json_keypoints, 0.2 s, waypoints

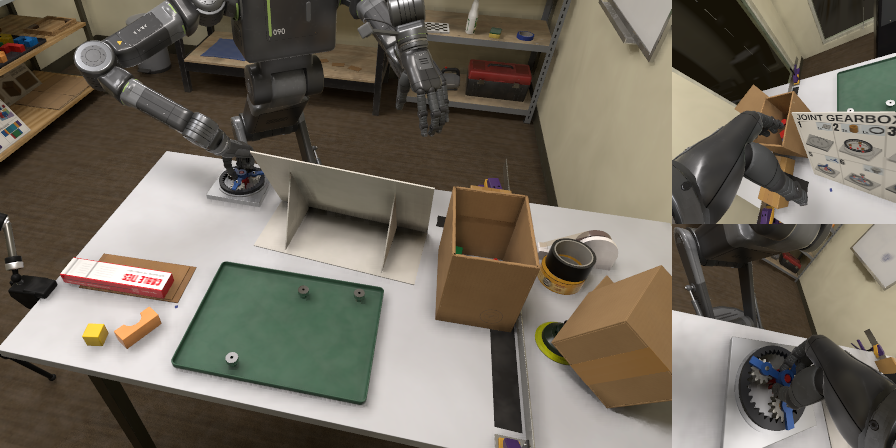R 264 -243 46, 1 1 -100, -40 92 1, 9, tips 15 31 124, 16 65 125, 6 45 63, -11 43 56, -22 42 51. L 621 82 351, 0 0 -100, -100 0 0, 96, tips 15 12 123, 21 -106 124, 4 -106 125, -13 -107 122, -28 -104 102. Base. Camera 1392 -446 871, -67 31 -67, 40 92 2
{"right": {"points": [262.6, -244.6, 165.9, 269.5, -256.8, 45.8, 257.8, -229.9, 46.0], "thumb": [15.3, 30.5, 124.3], "index": [15.7, 64.6, 124.7], "middle": [6.3, 45.0, 62.7], "ring": [-10.6, 43.2, 56.1], "little": [-21.9, 41.9, 51.3]}, "left": {"points": [621.2, 82.1, 471.2, 562.9, 82.0, 351.4, 678.9, 82.1, 351.1], "thumb": [15.0, 12.0, 123.1], "index": [21.1, -105.7, 124.2], "middle": [4.0, -106.2, 125.3], "ring": [-12.5, -106.9, 121.5], "little": [-28.1, -104.4, 102.2]}, "base": [0.0, 0.0, 0.000]}

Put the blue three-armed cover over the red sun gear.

{"right": {"points": [260.5, -243.5, 164.8, 265.5, -251.3, 44.7, 257.6, -232.9, 44.8], "thumb": [16.4, 46.5, 119.5], "index": [16.9, 51.2, 120.7], "middle": [6.3, 45.3, 63.5], "ring": [-10.8, 43.4, 55.7], "little": [-21.3, 41.0, 52.2]}, "left": {"points": [621.1, 82.4, 471.2, 562.8, 82.2, 351.3, 678.8, 82.3, 351.1]}, "base": [-0.2, 0.1, 0.000]}
